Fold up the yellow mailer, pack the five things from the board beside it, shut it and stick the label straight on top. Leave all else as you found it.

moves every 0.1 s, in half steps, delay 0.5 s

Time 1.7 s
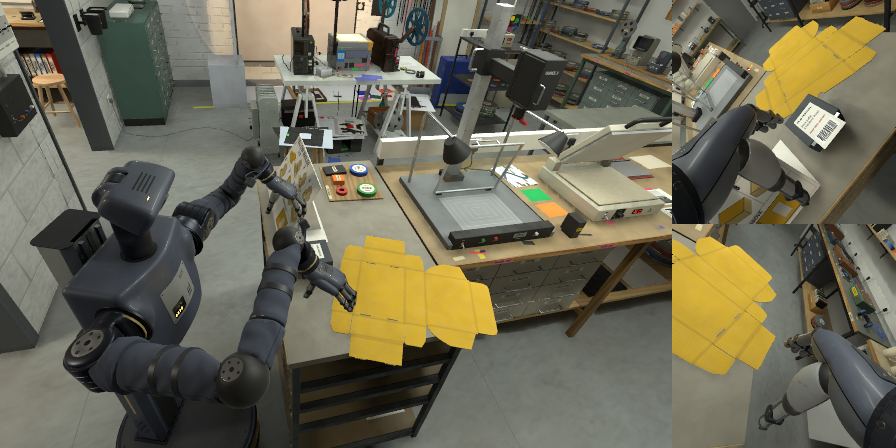C539 R512691411500600500599500489096t515488623i521606624m504606625r487607622l472604602e473657335 L473696505500600500401500511096t515512623i521394624m504394625r487393622l472396602e414709544

hold
B496500498
B485500492
B471500483
B458501476
R488494498 L490496498 B448501470
B442502467
B440502466
B442502468
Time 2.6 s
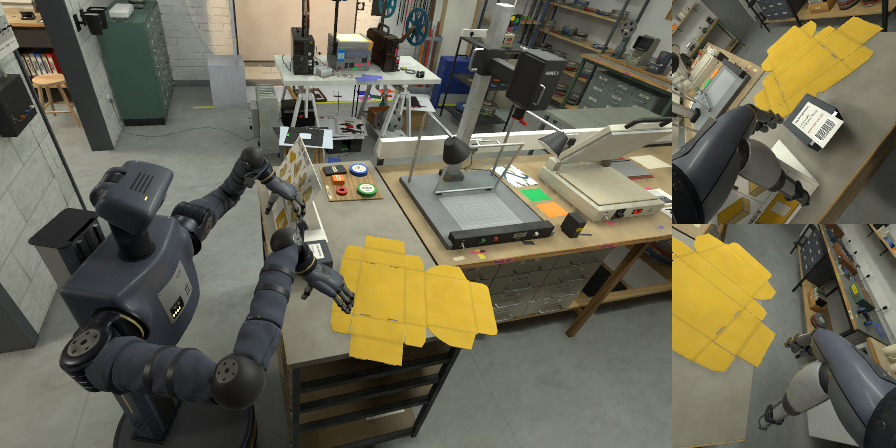C539 R507692409499600500599501487096t515488623i521606624m504606625r487607622l472604602e465657334 L470696503499600500401499513096t515512623i521394624m504394625r487393622l472396602e411709544

B447501472
R502500500 B456501476
B468501482
R506502500 B483500490
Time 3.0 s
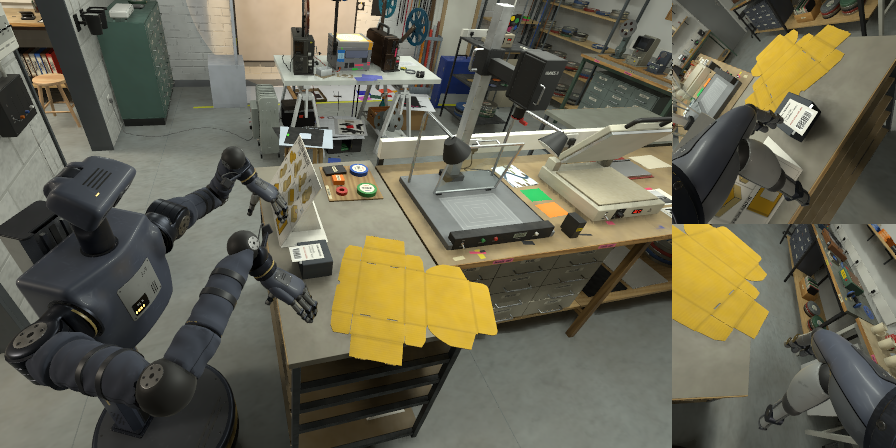C539 R481691401500600500597500477096t515488623i521606624m504606625r487607622l472604602e433657330 L454696498500600500403500523096t515512623i521394624m504394625r487393622l472396602e400709544

B495500494
R508504500 L508502500 B501500486
B501500470
R498500496 L498498496 B500500454
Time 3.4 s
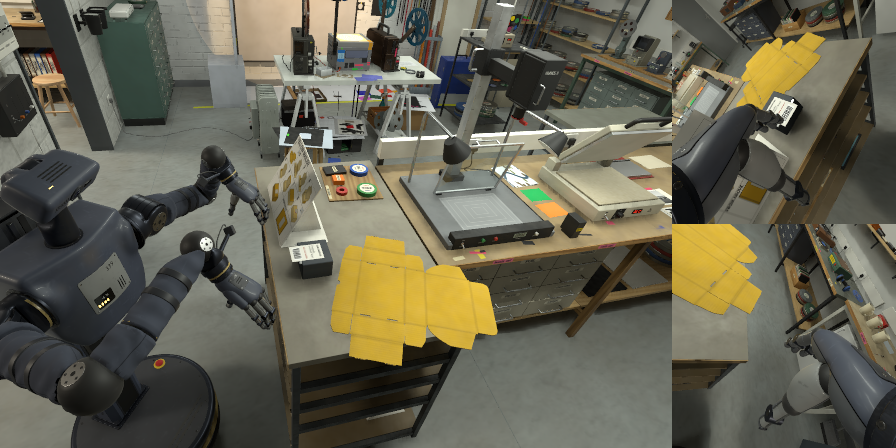C539 R460690397500600500595500470096t515488623i521606624m504606625r487607622l472604602e408657329 L440695496500600500405500530096t515512623i521394624m504394625r487393622l472396602e391709546

R496498494 B500500442
L498498496 B500500434
B500500430
R500500498 B500500430
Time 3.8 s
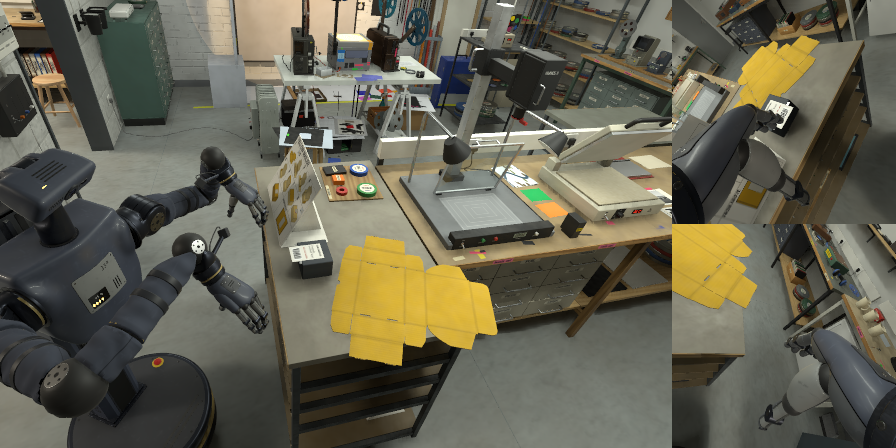C539 R459691392500600500594500465096t515488623i521606624m504606625r487607622l472604602e402657327 L444696492500600500406500534096t515512623i521394624m504394625r487393622l472396602e395709543

B500500435
B500500443
R498500502 B500500454
R502500504 B500500468
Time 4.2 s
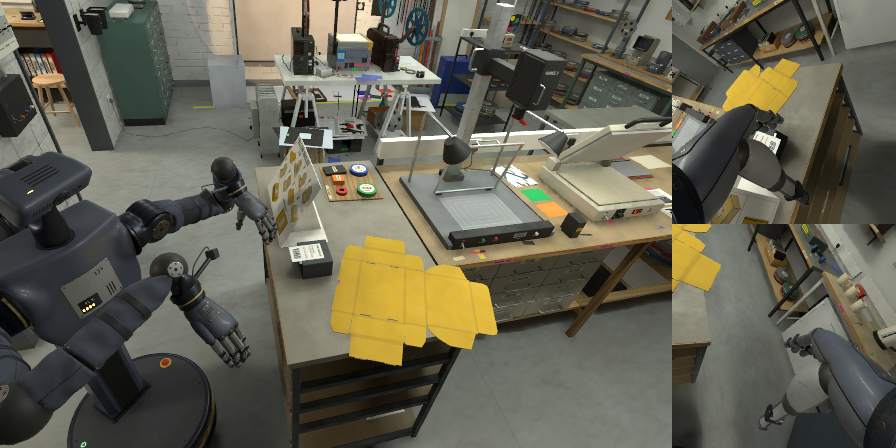C539 R449691365500600500584500446096t515488623i521606624m504606625r487607622l472604602e383657315 L455696466500600500416500554096t515512623i521394624m504394625r487393622l472396602e417709530

B500500485
R502500504 L500500504 B502500497
B508500501
B516500501
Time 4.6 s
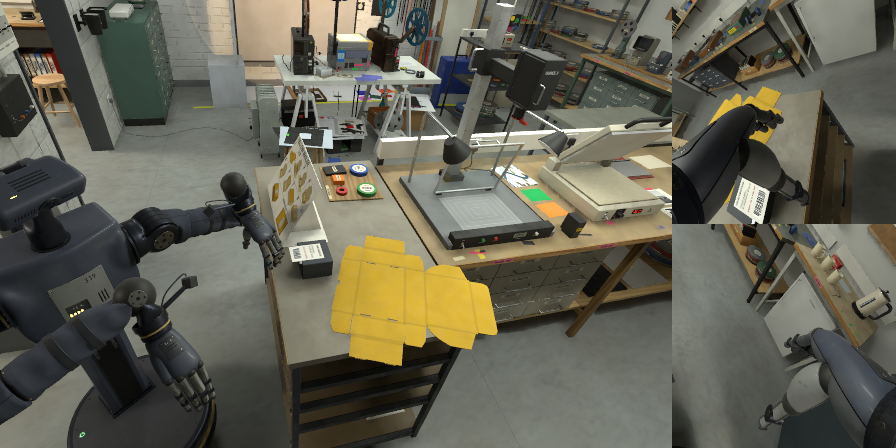C539 R437691347500600500574500433096t515488623i521606624m504606625r487607622l472604602e363657309 L460696446500600500425500567096t515512623i521394624m504394625r487393622l472396602e434709514

R504502496 B524500500
B531500500
B538500500
B544500500
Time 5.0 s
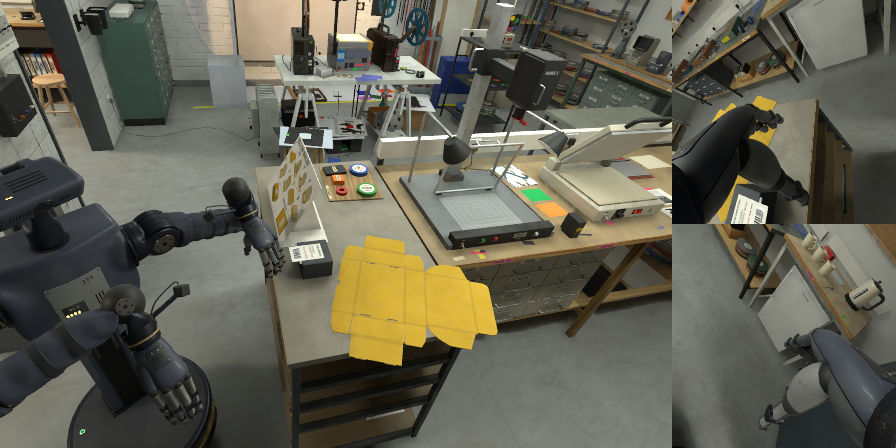C539 R438690346500600500573500432096t515488623i521606624m504606625r487607622l472604602e361657307 L462695444500600500426500568096t515512623i521394624m504394625r487393622l472396602e438709510

B550500500
B555500500
B560500500
B564500500
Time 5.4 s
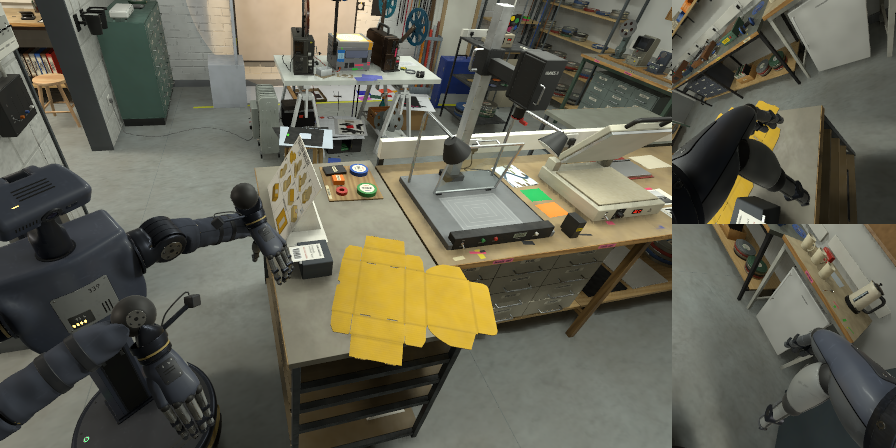C539 R447691337500600500573500432096t515488623i521606624m504606625r487607622l472604602e371657299 L471696435500600500426500568096t515512623i521394624m504394625r487393622l472396602e447709502

B568500500
B570500499
B571500499
L500500500 B572500500
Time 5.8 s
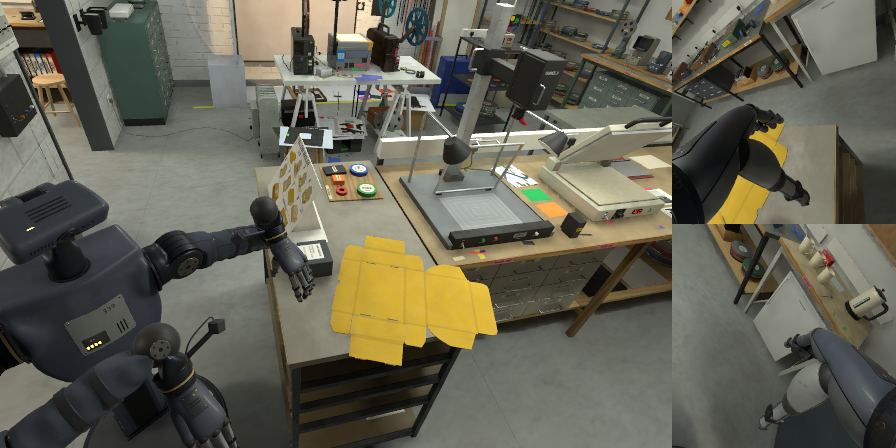C539 R464691321500600500573500432096t515488623i521606624m504606625r487607622l472604602e388657283 L488696419500600500426500568096t515512623i521394624m504394625r487393622l472396602e464709486

B572500500
B571500500
B569500500
B566500500
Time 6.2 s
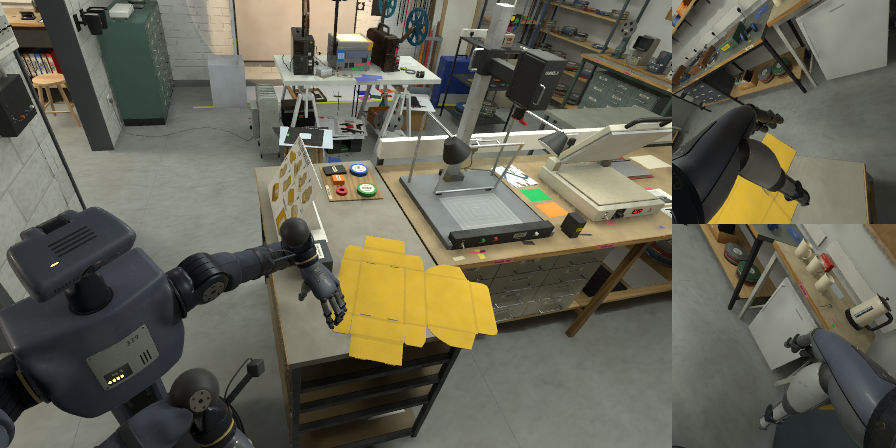C539 R486691300500600500573500432096t515488623i521606624m504606625r487607622l472604602e410657262 L511696399500600500427500568096t515512623i521394624m504394625r487393622l472396602e487709465

B563500499
B559500499
B555500500
B549500500
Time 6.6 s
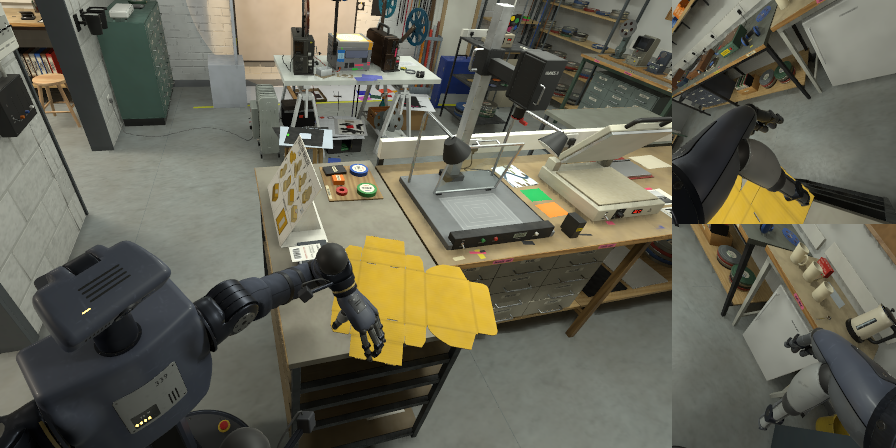C539 R509691279500600500573500432096t515488623i521606624m504606625r487607622l472604602e433657241 L533696378500600500427500568096t515512623i521394624m504394625r487393622l472396602e509709444

B543500500
B536500500
B530500500
B522500500
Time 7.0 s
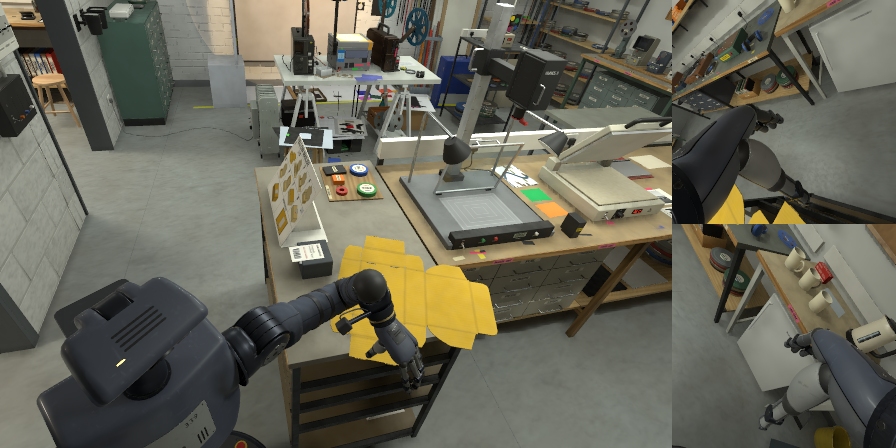C539 R528691261500600500573500432096t515488623i521606624m504606625r487607622l472604602e451657224 L553696360500600500427500568096t515512623i521394624m504394625r487393622l472396602e528709427

B515500500
hold
B502500502
B500500507
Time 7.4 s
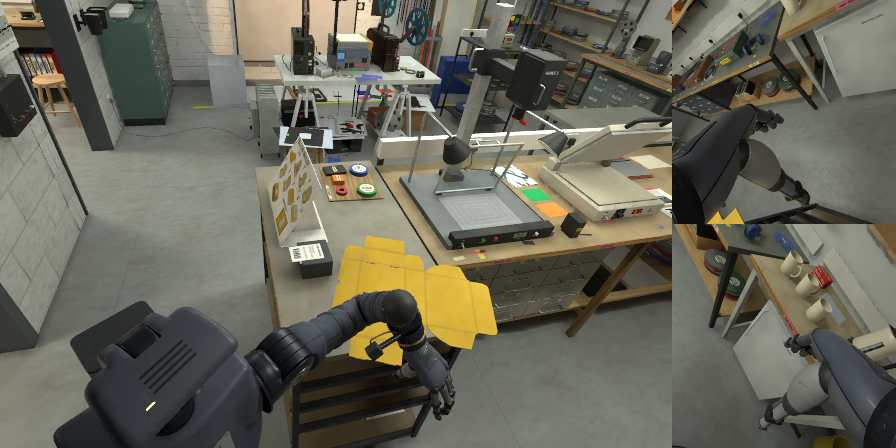C539 R540691250500600500573500432096t515488623i521606624m504606625r487607622l472604602e463657213 L565696349500600500427500568096t515512623i521394624m504394625r487393622l472396602e540709415

B500500515
B499500522
B500500528
L498500502 B500500534
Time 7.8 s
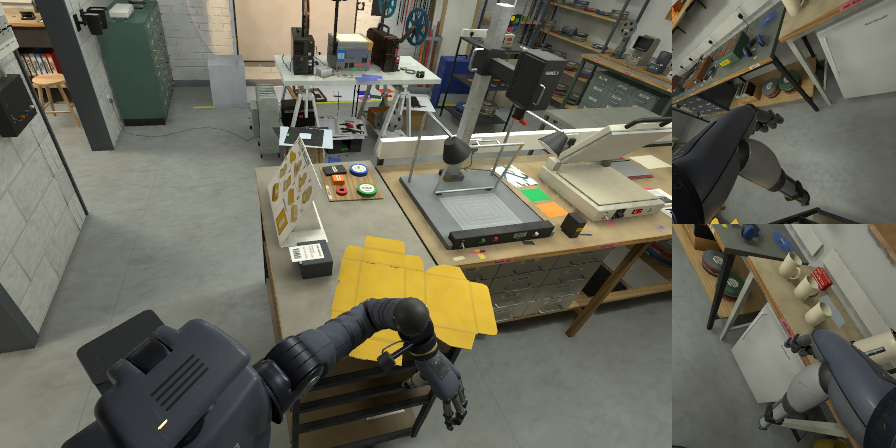C539 R543691248500600500574500432096t515488623i521606624m504606625r487607622l472604602e466657210 L567696347500600500426500568096t515512623i521394624m504394625r487393622l472396602e543709413

R500500502 L498500502 B500500541
B500500546
B500500552
L500500502 B500500557
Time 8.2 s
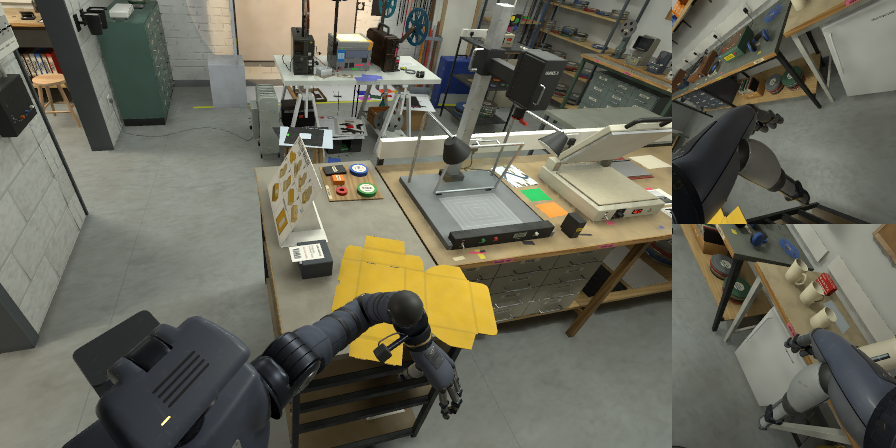C539 R548691255500600500578500438096t515488623i521606624m504606625r487607622l472604602e473657212 L565696355500600500422500562096t515512623i521394624m504394625r487393622l472396602e538709419

B500500562
R500498502 B500500566
B500500570
B500500574
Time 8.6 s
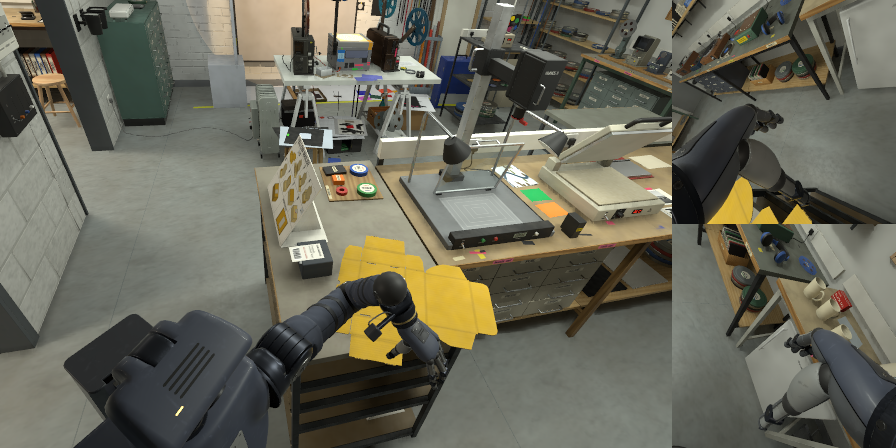C539 R556691269500600500585500448096t515488623i521606624m504606625r487607622l472604602e488657217 L561696370500600500415500552096t515512623i521394624m504394625r487393622l472396602e524709431

B500500577
B500500580
R498500500 B500500582
B500500584
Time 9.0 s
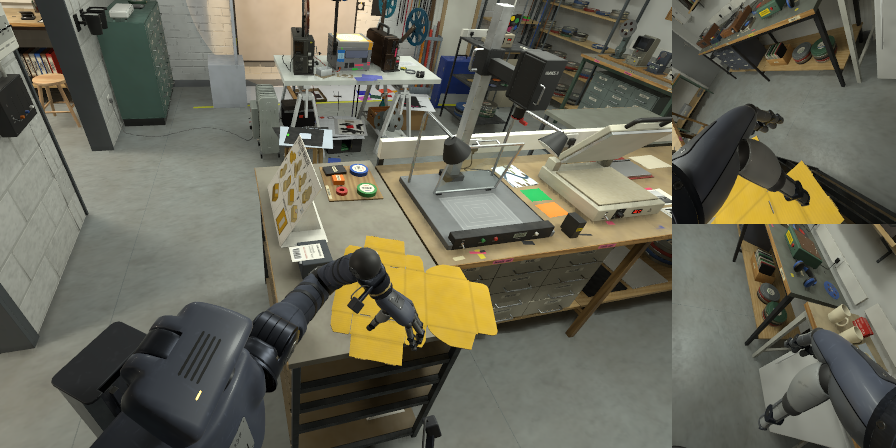C539 R565691293500600500594500465096t515488623i521606624m504606625r487607622l472604602e509657229 L549696393500600500406500534096t515512623i521394624m504394625r487393622l472396602e502709445

L498498500 B500500585
B500500585
B500500585
B500500585
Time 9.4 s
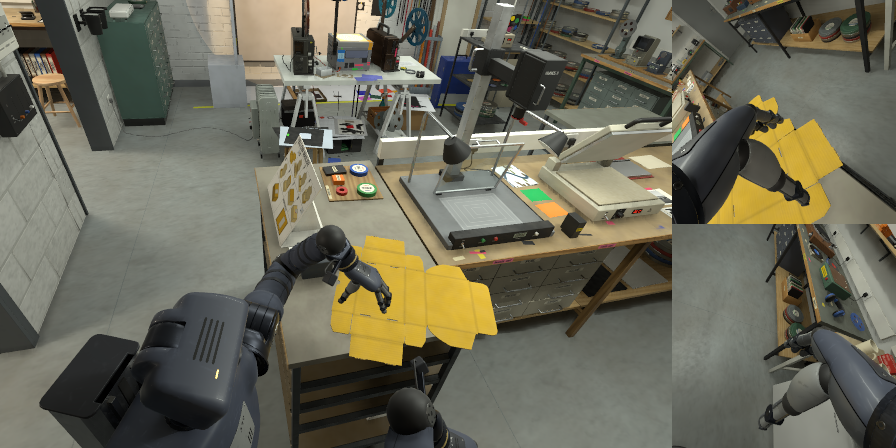C539 R569691323500600500599500489096t515488623i521606624m504606625r487607622l472604602e530657247 L530696417500600500401500511096t515512623i521394624m504394625r487393622l472396602e471709456

B500500584
B500500581
B500500579
B500500577
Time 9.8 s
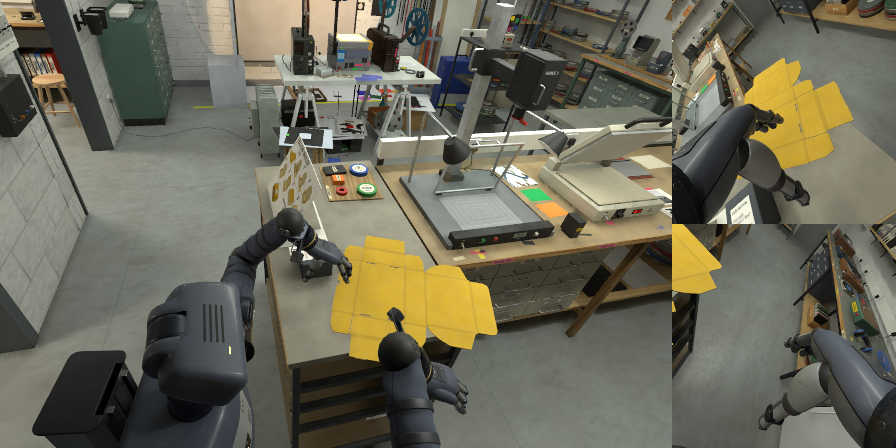C539 R564691360500600500598500518096t515488623i521606624m504606625r487607622l472604602e547657272 L500696438500600500402500482096t515512623i521394624m504394625r487393622l472396602e437709459

B500500573
B500500569
B500500565
B500500561
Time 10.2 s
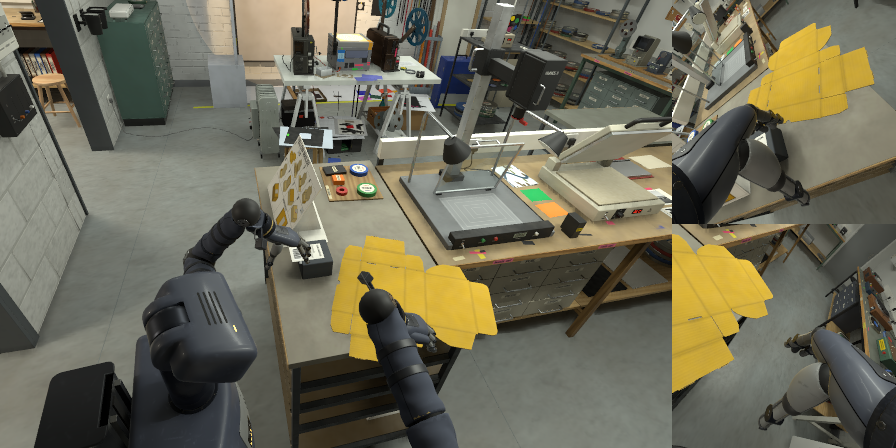C539 R554691385500600500592500538096t515488623i521606624m504606625r487607622l472604602e556657300 L474696448500600500408500462096t515512623i521394624m504394625r487393622l472396602e404709454

B500500555
L502500500 B500500550
B500500544
R502500498 B500500539
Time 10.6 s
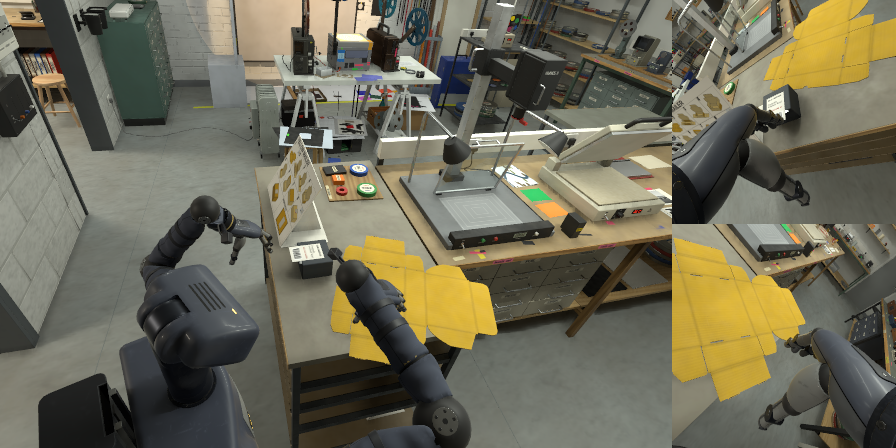C539 R537691410500600500581500559096t515488623i521606624m504606625r487607622l472604602e559657324 L445696452500600500419500441096t515512623i521394624m504394625r487393622l472396602e378709443

B500500532
L502500498 B500500526
B500500519
R502500498 B500500512
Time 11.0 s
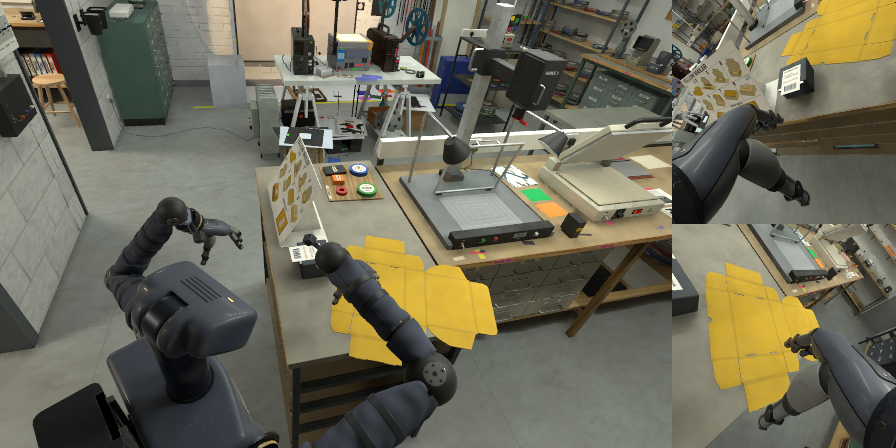C539 R525691421500600500573500569096t515488623i521606624m504606625r487607622l472604602e558657343 L428696452500600500428500431096t515512623i521394624m504394625r487393622l472396602e361709432

L502500500 B500500505
hold
hold
hold
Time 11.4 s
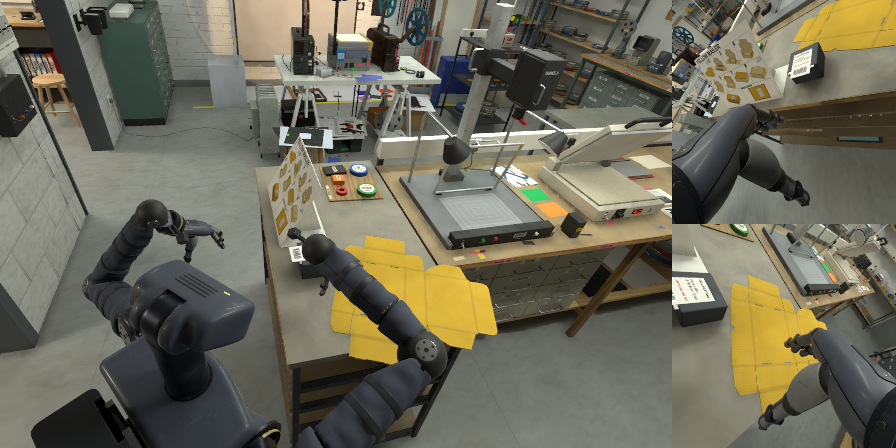C539 R516691428500600500566500575096t515488623i521606624m504606625r487607622l472604602e556657352 L417696450500600500434500425096t515512623i521394624m504394625r487393622l472396602e352709425

hold
hold
R500502498500502504500
R498506496500504510500
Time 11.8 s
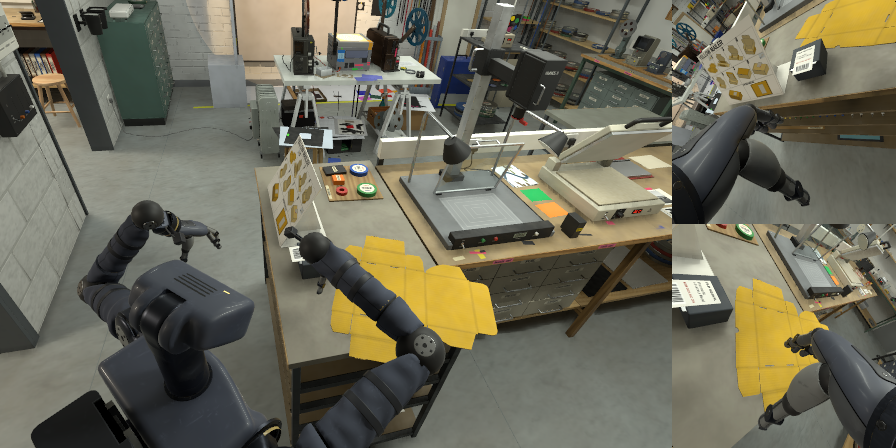C539 R516691428500600500566500575096t515488623i521606624m504606625r487607622l472604602e556657353 L417696450500600500434500425096t515512623i521394624m504394625r487393622l472396602e351709424

R496512494498506516500
R496518492497510524500
R494524490497514532500e518526488
R492526488497518540500
R490526484495522546500
R488526480491526554500e525544477
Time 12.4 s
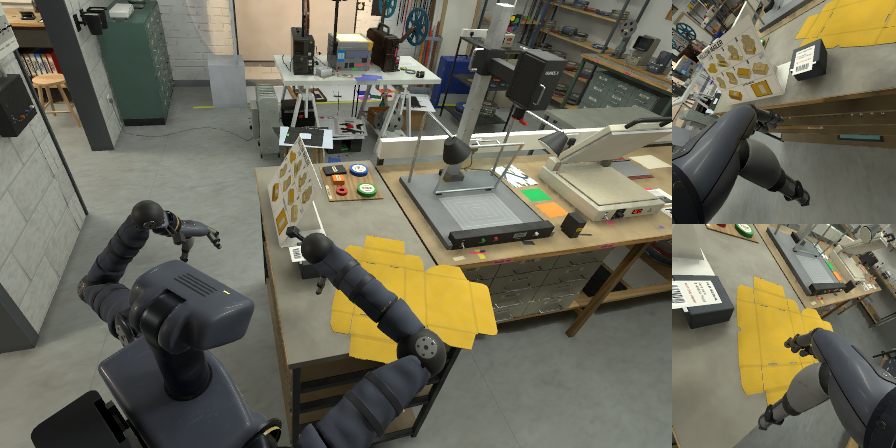C539 R515692428493600499568505573096t515488623i521606624m504606625r487607622l472604602e557659352 L417696450500600500434500425096t515512623i521394624m504394625r487393622l472396602e351709424

R487524478489532560500
R489520476486536566500
R491516476482540570500e527560461
R495510476476546575500
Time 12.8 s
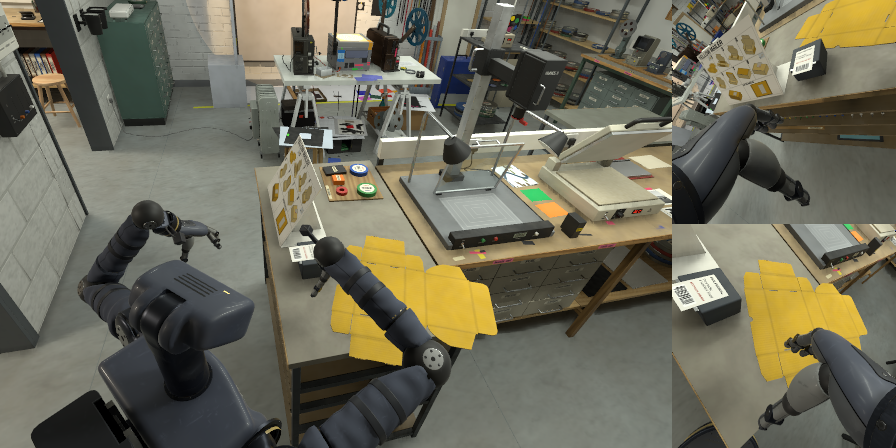C539 R511698424460592500572532561096t515488623i521606624m504606625r487607622l472604602e561666349 L417696450500600500434500425096t515512623i521394624m504394625r487393622l472396602e351709424

R501504472472550581500
R511496472466554585500
R523490471458556587500
R535486471452556589500
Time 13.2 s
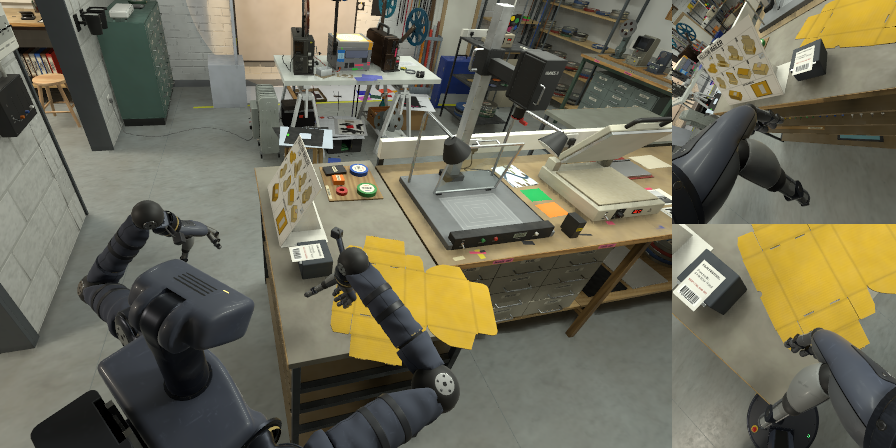C539 R508701420426567506563567540096t515488623i521606624m504606625r487607622l472604602e568678342 L417696450500600500434500425096t515512623i521394624m504394625r487393622l472396602e351709424

R549484471446556593500
R563484469440556595500
R579484466436554600500e498558404
R591486460432550602500
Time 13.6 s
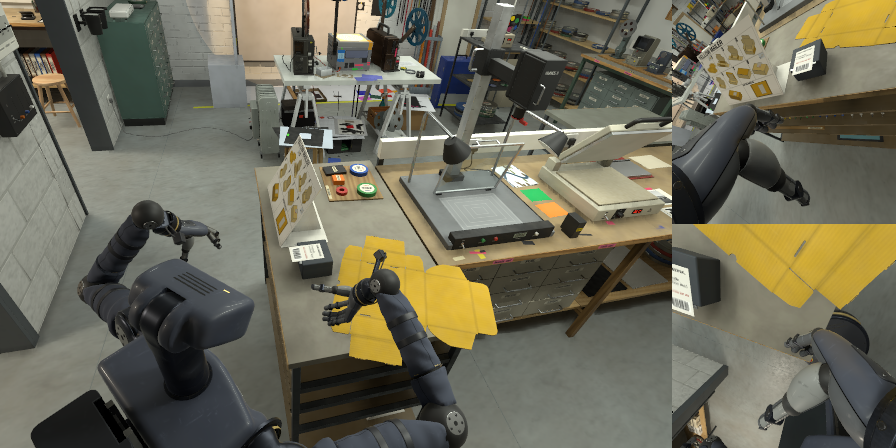C539 R509698416406517531517598500096t515488623i521606624m504606625r487607622l472604602e572693328 L417696450500600500434500425096t515512623i521394624m504394625r487393622l472396602e351709424

R601492456430544606500e488540396
R609494449431540610500
R615500443431536612500e480518392
R619502437435530614500
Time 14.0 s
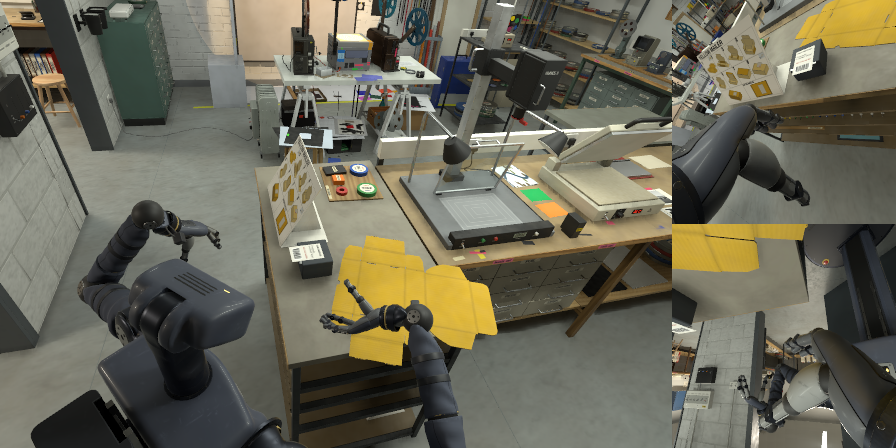C539 R523693410432479570443575467096t515488623i521606624m504606625r487607622l472604602e573706309 L417696450500600500434500425096t515512623i521394624m504394625r487393622l472396602e351709424

R618502433439526615500e474490401
R616500431443522617500
R612502429449518619500e474466413
R608498431457516619500
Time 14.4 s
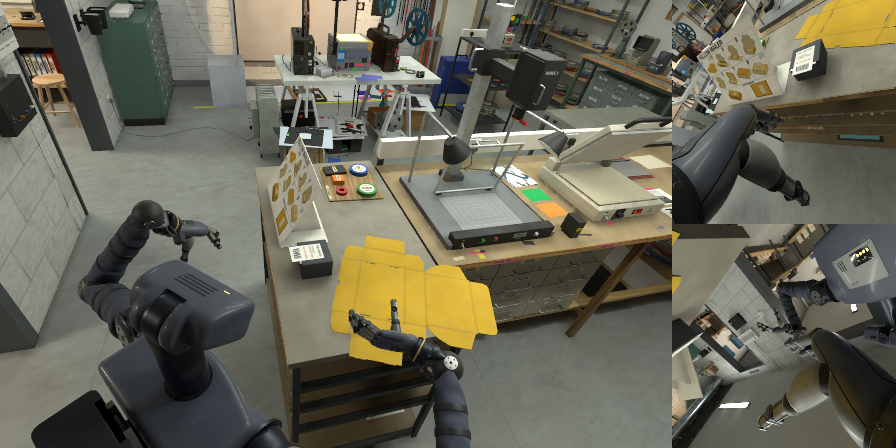C539 R552693399479491597405478477096t515488623i521606624m504606625r487607622l472604602e570711286 L417696450500600500434500425096t515512623i521394624m504394625r487393622l472396602e351709424

R603496436463516619500e478446432
R595492442469514619500
R587492446477512617500e485430454
R583492456483512614500
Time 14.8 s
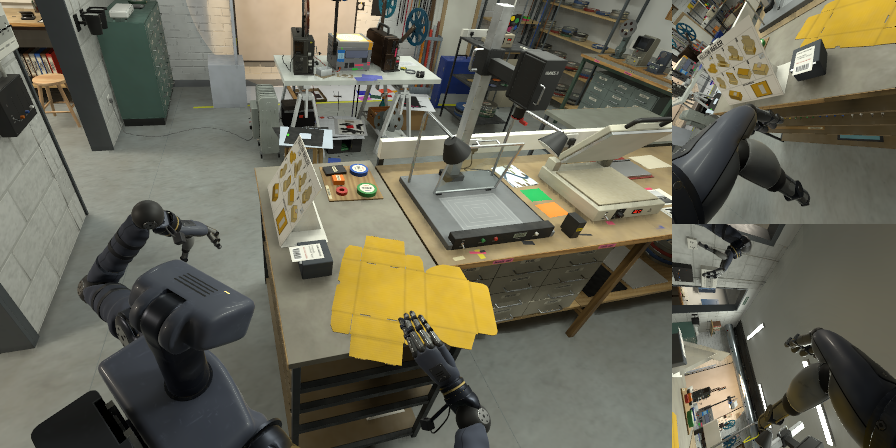C539 R574694386489518598448415510096t515488623i521606624m504606625r487607622l472604602e565706265 L417696450500600500434500425096t515512623i521394624m504394625r487393622l472396602e351709424

R575494470487512612500
R568496480493514608500
R560502489494514606500e502432502 Le500498500
R554510497498516602500e508420518
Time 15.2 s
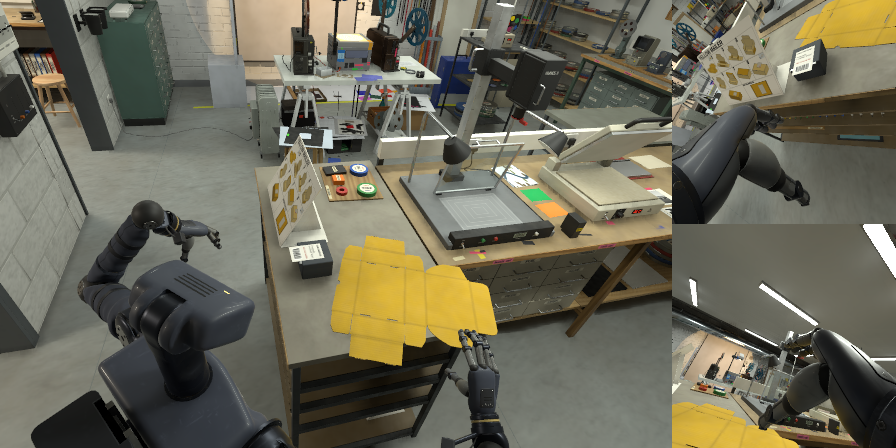C539 R595693372477527594534412533096t515488623i521606624m504606625r487607622l472604602e561692253 L417696450500600500434500425096t515512623i521394624m504394625r487393622l472396602e351709424

R544518509500516598500e513424528
R534524519500518594500e513440534
R527530523500518590500
R519538528502518586500e515460540
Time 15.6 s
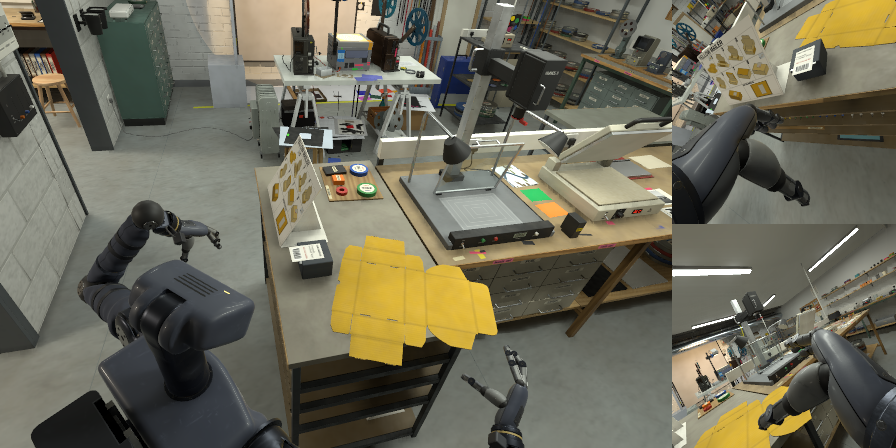C539 R609692367469510595589468532096t515488623i521606624m504606625r487607622l472604602e561677251 L417696450500600500434500425096t515512623i521394624m504394625r487393622l472396602e351709424

R511542528502520582500e515458546
R501548528500520576500
R493550530500520570500e515472548
R489552530499518564500
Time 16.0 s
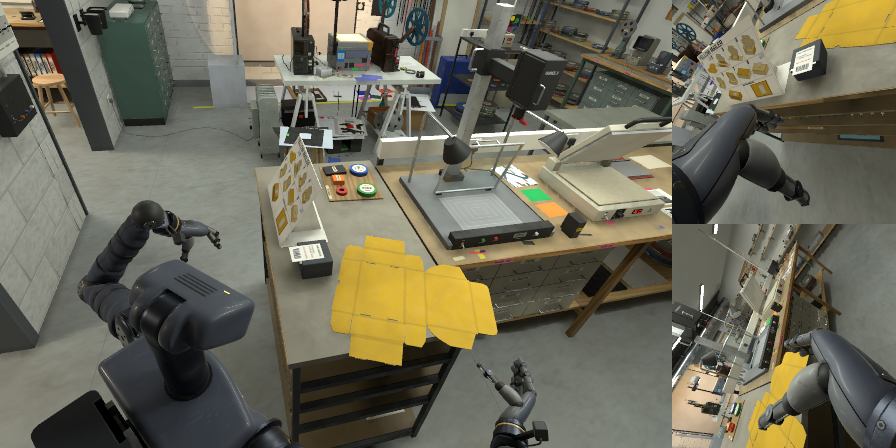C539 R617696371481492598591536521096t515488623i521606624m504606625r487607622l472604602e564663258 L417696450500600500434500425096t515512623i521394624m504394625r487393622l472396602e351709424

R485552528497518558500
R481552524497516552500
R477546523497514546500
R478540519497514540500
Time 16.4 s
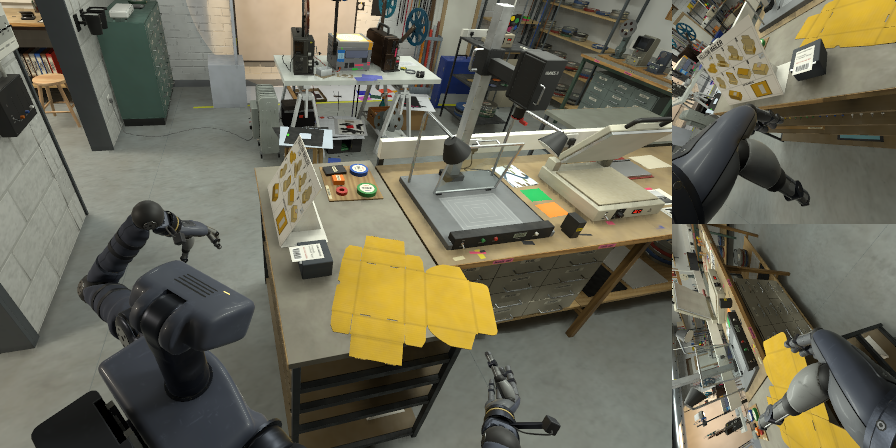C539 R619706377503485599558581510096t515488623i521606624m504606625r487607622l472604602e567656268 L417696450500600500434500425096t515512623i521394624m504394625r487393622l472396602e351709424

R478534517497512532500
R482528512497508526500
R486520508496506520500
R492514504498504512500
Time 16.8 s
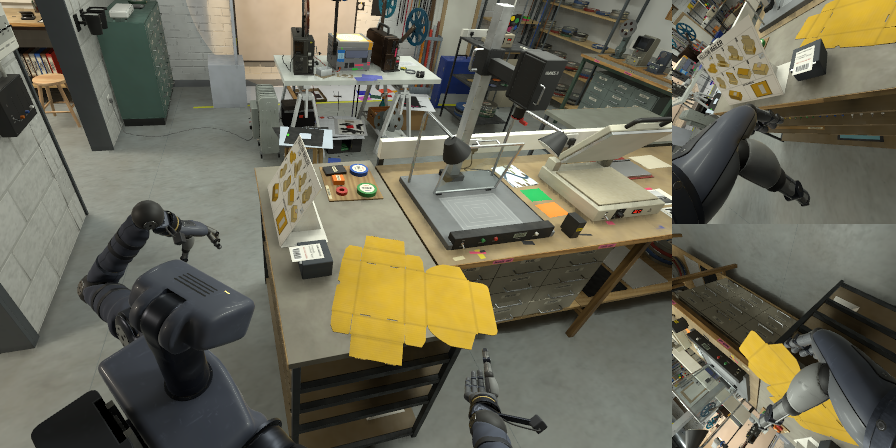C539 R615718384522493597519598503096t515488623i521606624m504606625r487607622l472604602e570653276 L417696450500600500434500425096t515512623i521394624m504394625r487393622l472396602e351709424

R494506502
hold
R500500500500500500500
hold
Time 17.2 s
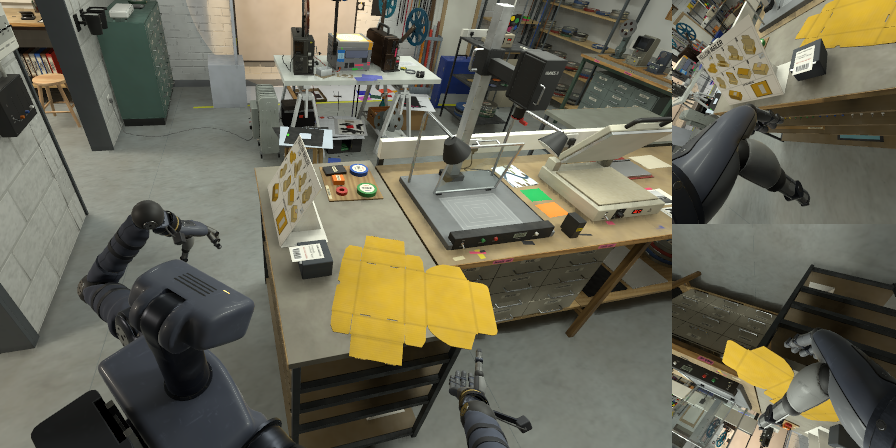C539 R612724386529500596501600500096t515488623i521606624m504606625r487607622l472604602e571652282 L417696450500600500434500425096t515512623i521394624m504394625r487393622l472396602e351709424

hold
R500498498
R504496494
R510494488
R515490478500502498500
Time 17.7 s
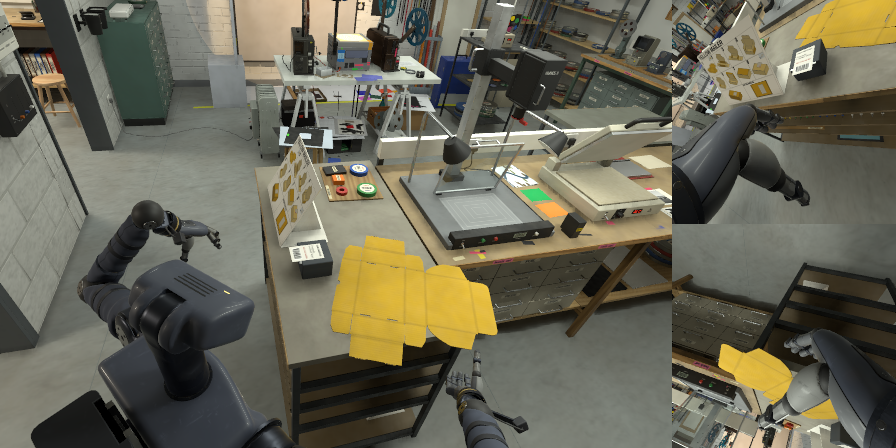C539 R612725386529500596500600500096t515488623i521606624m504606625r487607622l472604602e571652283 L417696450500600500434500425096t515512623i521394624m504394625r487393622l472396602e351709424

R519486468500502496500
R523486461500502496500e491518454
R527486453500504496500e489528444
R531488447500506494500
R531492443500506494500e481546436
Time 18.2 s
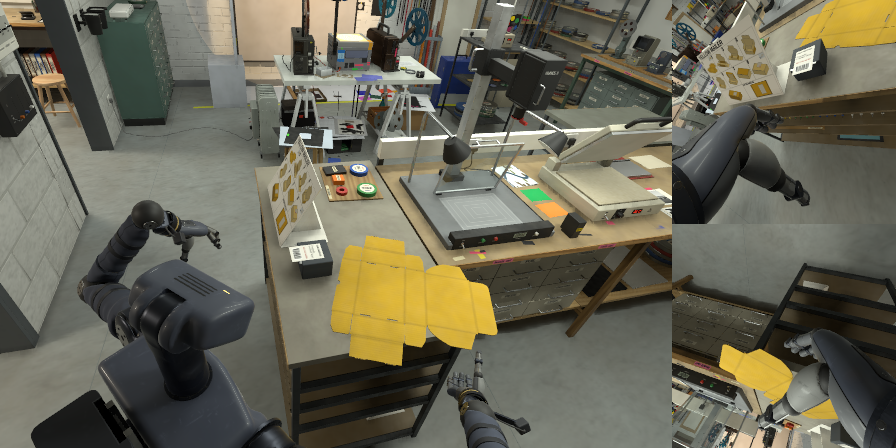C539 R614723383530500595501600500096t515488623i521606624m504606625r487607622l472604602e571653279 L417696450500600500434500425096t515512623i521394624m504394625r487393622l472396602e351709424

R527496441502504496500
R525504439502506496500e476572435
R523510443500506496500e475574445
R517520452500506498500
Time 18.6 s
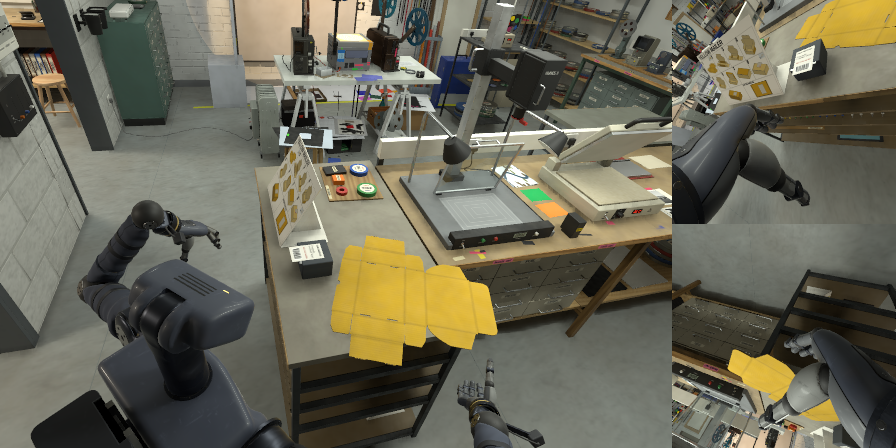C539 R618721375532499595503600500096t515488623i521606624m504606625r487607622l472604602e568658268 L417696450500600500434500425096t515512623i521394624m504394625r487393622l472396602e351709424

R511528462500506500500
R507534472e473598477
R502542484500504500500e474612491
R496544500502504502500e472626509
